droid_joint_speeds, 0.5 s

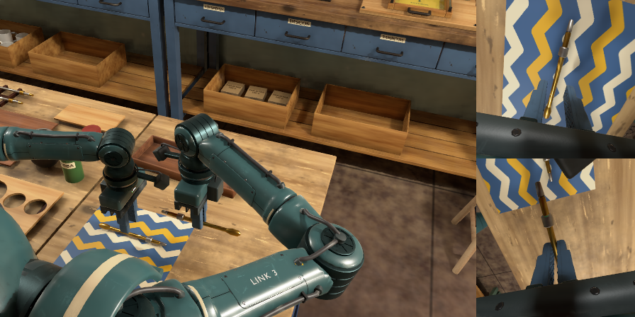R joints 74 40 -73 106 80 -100 -26, 439 -156 133, 0 0 -100, 100 -1 0, 7. L joints 71 16 -84 88 71 -90 -18, 452 18 47, 0 0 -100, -100 0 0, 25. Torso joints 386. Base. Camera -148 -415 816, 74 23 -63, 33 -94 4

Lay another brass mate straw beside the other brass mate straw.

[0.00, -0.21, -0.03, -0.13, -0.05, 0.00, 0.08, 1.00, 0.05, 0.14, 0.05, 0.11, 0.06, -0.06, -0.04, 0.78, 0.000, 0.000, 0.000, 0.000]
